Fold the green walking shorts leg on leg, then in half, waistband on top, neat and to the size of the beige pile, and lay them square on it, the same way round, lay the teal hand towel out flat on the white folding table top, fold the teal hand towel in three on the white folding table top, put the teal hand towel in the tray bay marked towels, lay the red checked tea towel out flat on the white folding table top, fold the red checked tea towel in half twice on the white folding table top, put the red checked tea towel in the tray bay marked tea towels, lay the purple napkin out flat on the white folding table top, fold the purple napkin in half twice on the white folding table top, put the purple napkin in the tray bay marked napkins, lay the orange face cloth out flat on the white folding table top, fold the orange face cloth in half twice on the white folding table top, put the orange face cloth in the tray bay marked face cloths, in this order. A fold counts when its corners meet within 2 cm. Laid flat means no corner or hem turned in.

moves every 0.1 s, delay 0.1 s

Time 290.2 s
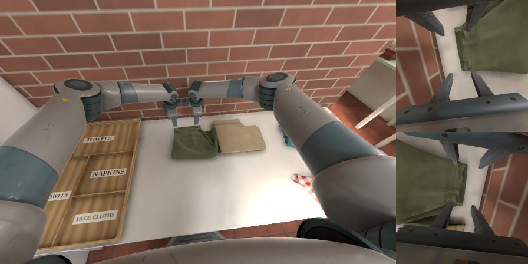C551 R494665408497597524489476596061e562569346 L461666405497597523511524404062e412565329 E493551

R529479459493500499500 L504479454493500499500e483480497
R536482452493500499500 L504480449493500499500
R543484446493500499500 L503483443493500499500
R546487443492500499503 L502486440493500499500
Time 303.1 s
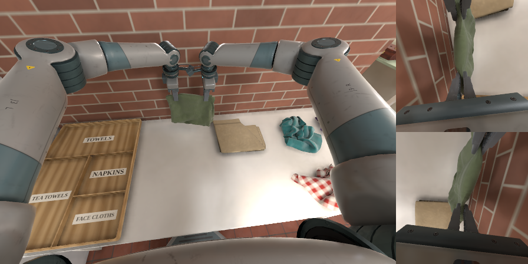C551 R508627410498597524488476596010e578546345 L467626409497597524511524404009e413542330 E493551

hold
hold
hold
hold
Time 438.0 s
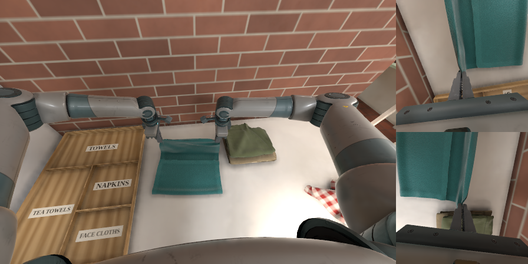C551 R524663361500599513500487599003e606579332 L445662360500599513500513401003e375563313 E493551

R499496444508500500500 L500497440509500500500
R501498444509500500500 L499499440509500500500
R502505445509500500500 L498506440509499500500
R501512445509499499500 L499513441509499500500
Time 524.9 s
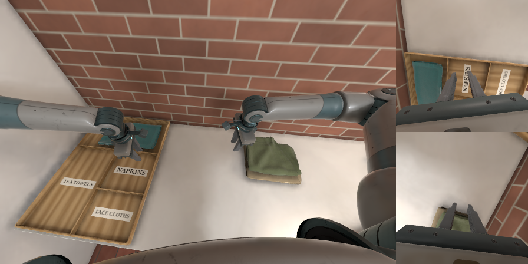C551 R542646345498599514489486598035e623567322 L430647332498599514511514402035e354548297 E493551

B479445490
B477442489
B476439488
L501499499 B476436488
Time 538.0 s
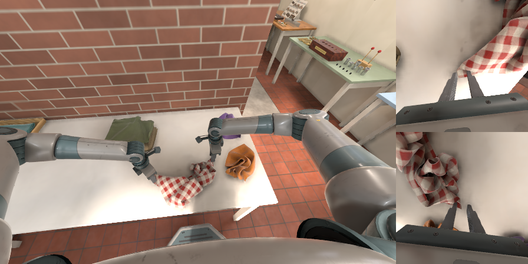C551 R519693354501600497490503599031e594595331 L436693322502600497572497431031e365583299 E493551

hold
hold
hold
R501501499500500500495 L500501499500500500495
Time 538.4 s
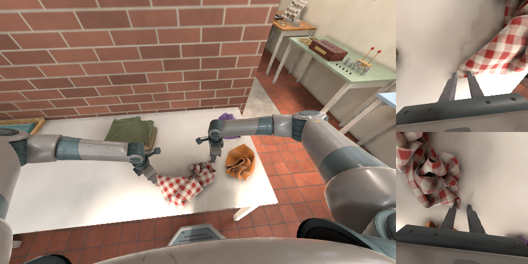C551 R519694353500600497490503599030e594595331 L436694322502600497572497431031e365583300 E493551

R500501499 L501501500
hold
hold
hold
R500501499500500500495 L500501500500500500494
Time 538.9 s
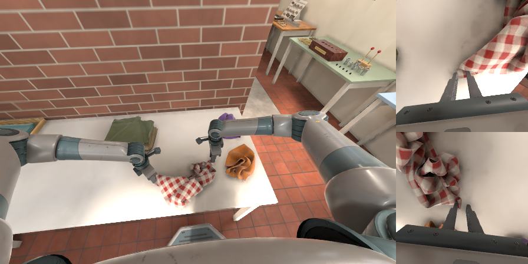C551 R519694353500600496490504599026e594596332 L436694322502600497572496431026e365583300 E493551

hold
R500502499500500500495 L500501499500500500494
hold
R501502499500500500495 L501501499501500501495
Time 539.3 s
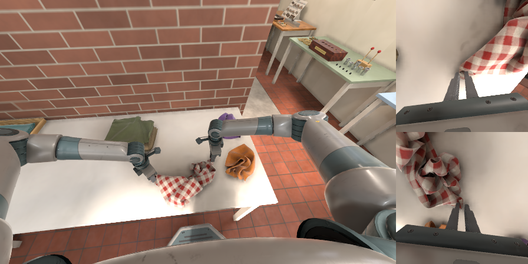C551 R519694353500600496490504599016e594596332 L436694322503600497572496431016e365583300 E493551

hold
R500502499
L500501500500500500500
hold
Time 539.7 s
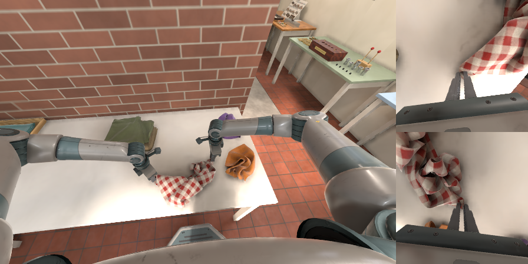C551 R519694353500600496490504599011e594596332 L436694322502600498572497431011e366583300 E493551

R500502499501500499497 L500501500500500500497
R500502499501500500504
hold
hold
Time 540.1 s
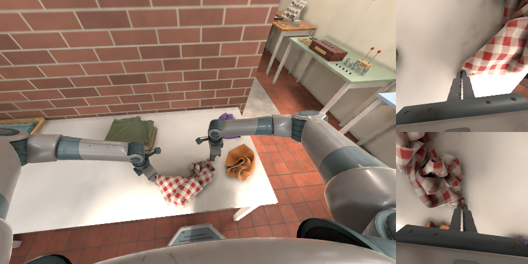C551 R519694353500600496490503599006e594596332 L436694322502600497572496431006e365583300 E493551

hold
R501503499500500499490 L501501499500500500495
R501502499
hold
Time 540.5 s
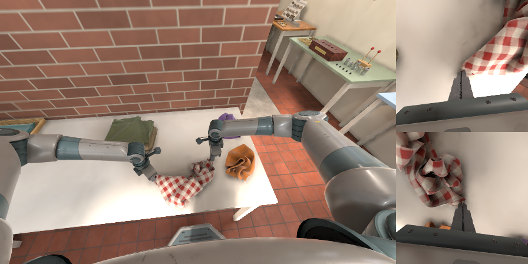C551 R519694353500600496490503599002e594596331 L436694322502600497572496431002e365583300 E493551

hold
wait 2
R501495498501500500500 L501494501501502501500
R501487499503500500500 L501486504502505502500
R502476500504500500500e508485503 L501475508503508503500
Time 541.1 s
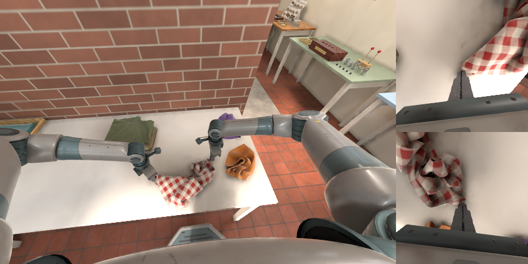C551 R519693353500600497490503599002e594595331 L436694322502600498571497430002e366583300 E493551

R503466501505500501500 L502465511504510504500
R504459501506500501500 L502457512505511504500
R503454501506500501500 L501452513505512504500e501467511
R503450501507499501500 L500448515506515504500
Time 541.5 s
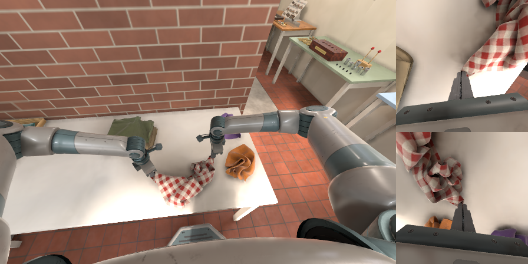C551 R520684353499600502490497599002e598591332 L437683326499600502564503423002e366578302 E493551

R503446501508499501500 L498445516507518504500
R504443502509498501500 L499443520508520504500
R504439504510498501500e514467503 L499440523509521504500
R503436506510498501500 L498437526510521505500
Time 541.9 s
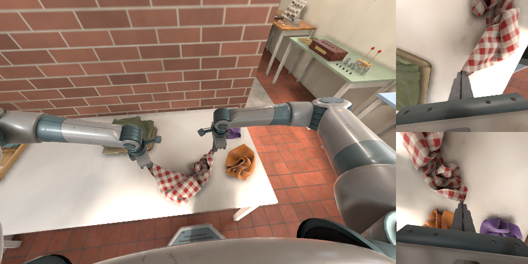C551 R521664354498599513488487598002e604580332 L436664332496599512545512412002e364563304 E493551

R502433507510498501500e507475502 L497435527510522505500e496453499
R501432506510498501500e508464503 L498434526510522505500e496452497
R500432505511497501500e507462503 L499433524510521504500e495453494
R501431507512498501500e507458503 L499432522511515504500e494457491
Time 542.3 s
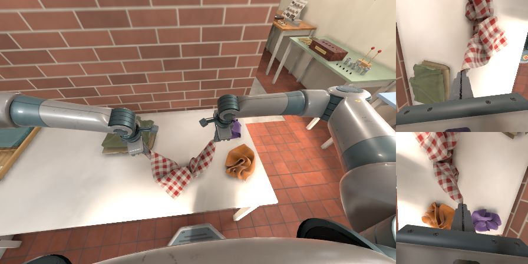C551 R521646356496597522486478597002e607573333 L435646340495597522525523406002e363552303 E493551

R501432508513500501500 L497432521513510503500e493461488
R502432510514501502500 L497431521514505503500e494463488
R503431512515502502500 L497429522515503502500e495464487
R503431513515502502500 L498429521515502502500e496465487
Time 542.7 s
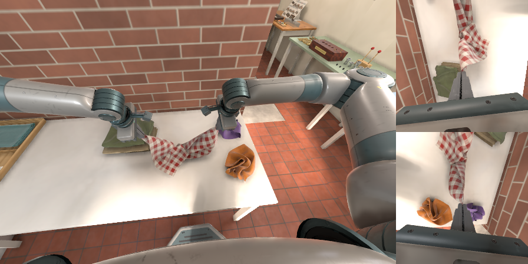C551 R521625359494593536486464592002e609560334 L435625347495593536514536408002e361539300 E493551

R502430514515502502500 L499429519515502502500
R501429515515502502500 L498431519516501503500
R500429516516502502500 L498431520516501502500
R500428517516502501500 L499430520516501502500
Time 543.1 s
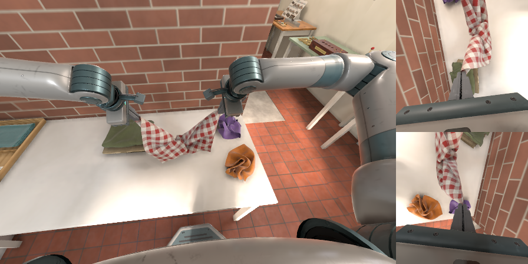C551 R522601365493585552490448585002e611547333 L434601355494585552511553416002e359526294 E493551

R498429517515502501500 L501430519515502502500e501470487
R498438514513501501500 L502438516513502502500
R498451512511501501500 L502450513511501502500
R500469507 L501468508
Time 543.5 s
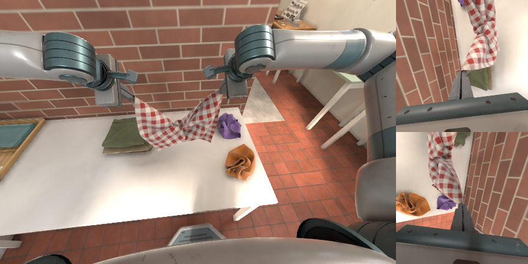C551 R521581370493577564492436576002e610537332 L434581361493577564508564424002e359517291 E493551

R500483504 L501482504
hold
hold
hold
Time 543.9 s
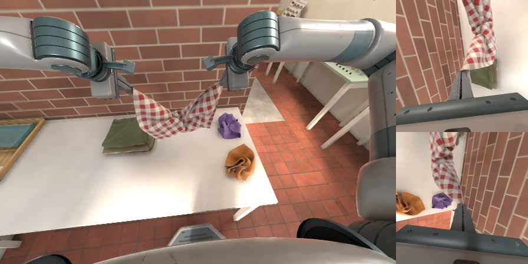C551 R521577371493575566492434574002e610535332 L434577362493575566508567426002e359516290 E493551

hold
hold
hold
hold
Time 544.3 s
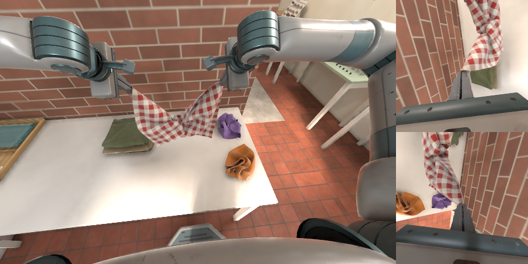C551 R521577371493575566492433574002e610535332 L434577362493574566508567426002e360516290 E493551

hold
hold
hold
hold
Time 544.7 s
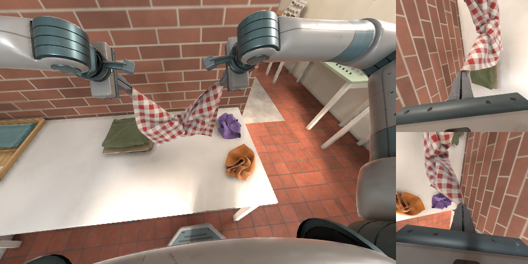C551 R521577371493575566492434574002e610535332 L434577362493574566508567426002e360516290 E493551

hold
hold
hold
hold
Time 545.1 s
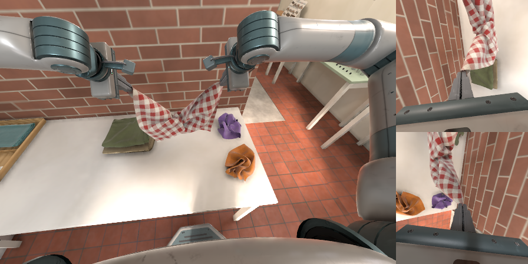C551 R521577371493575566492434574002e610535332 L434577362493574566508567426002e360516290 E493551

hold
hold
hold
hold
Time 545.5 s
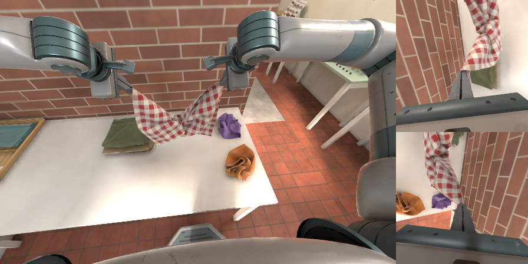C551 R521577371493575566492434574002e610535332 L434577362493574566508567426002e360516290 E493551

R499491498502500501500 L503491499502500500500
R498482498503500501500 L506482499503500500500
R496470498504500501500e496483499 L510470500504500501500
R495463498505500500500e494478499 L512464500505500501500
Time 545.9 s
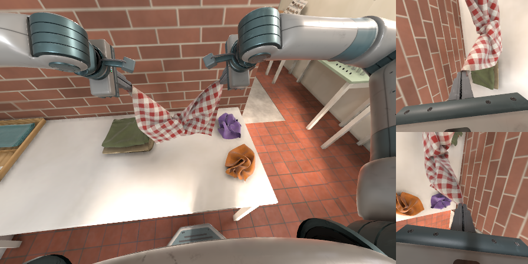C551 R521573371493573568493432573002e609533332 L436573362493573568508568427002e361514290 E493551

R496463499505500500500 L512464500505500501500
R496469499504500500500 L510469500
R497479499 L507479500503500500500
R498488499
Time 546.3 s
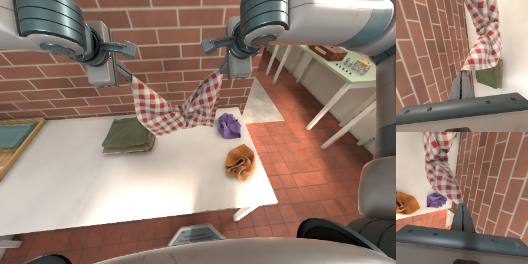C551 R519563371493570571493429570002e608527332 L439563362492570571507571430002e363508290 E493551

R500494499
hold
L500499498
hold
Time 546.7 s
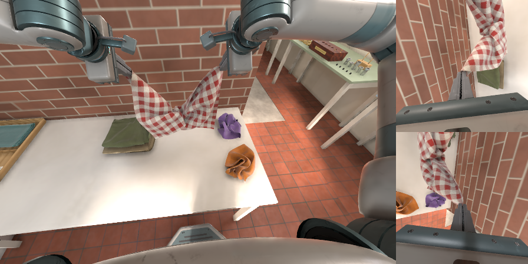C551 R519562371493570571493429570002e608526331 L439562362492569572508572431002e364508290 E493551

hold
hold
hold
hold
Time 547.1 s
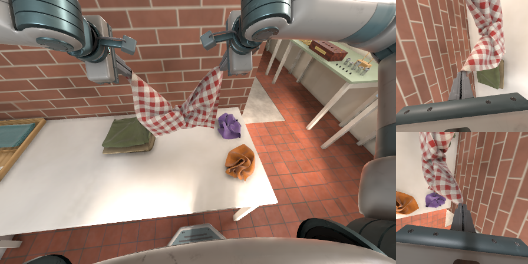C551 R519562371493570571493429570002e608526331 L439562362492569572508572431002e363508290 E493551

B500502500
B500507500
R499499498501500500500 B501514500
R497499498 B501521499
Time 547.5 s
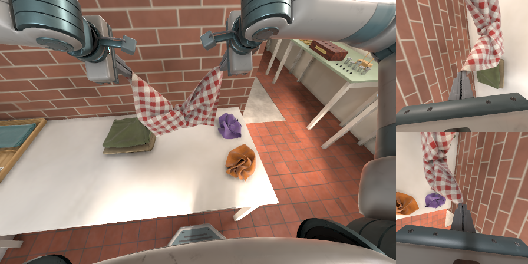C551 R519562371492570571493428570002e606526331 L439562362492569572507572431002e362508290 E493551

B501527499
B501533500
B502538500
B502544499
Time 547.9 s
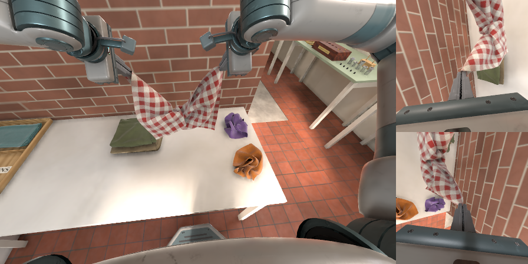C551 R519562371492570571493428569002e609526331 L439562362492569572508572431002e365508290 E493551

B502549499
B502553499
B503557499
B503562499
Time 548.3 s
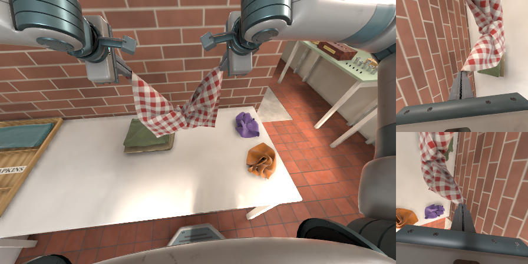C551 R519562371492570571493428569002e607526331 L439562362492569572508572431002e363508290 E493551

B503565499
B503568499
B503570499
B503572498
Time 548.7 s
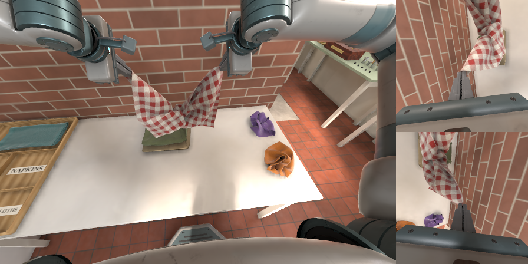C551 R519562371492570571493428569002e611526332 L439562362492569572508572431002e367508290 E493551

B503574498
B503575499
B503575499
B503574499
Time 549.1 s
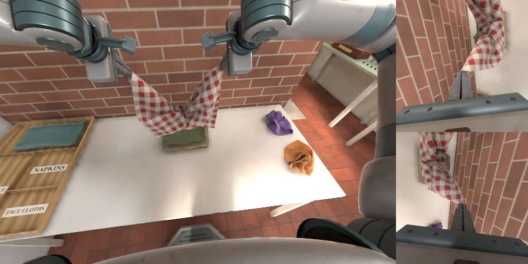C551 R519562371493570571493428569002e611526332 L439562362492569572508572431002e367508290 E493551

B503573499
B503571499
B504570498
B503567499
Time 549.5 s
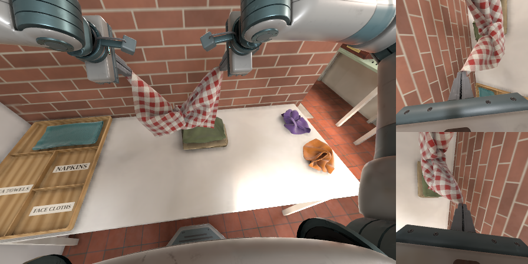C551 R519562371493570571493428569002e608526331 L439562362492569572508572431002e364508290 E493551

B503564499
B503561499
B503557499
B502552499
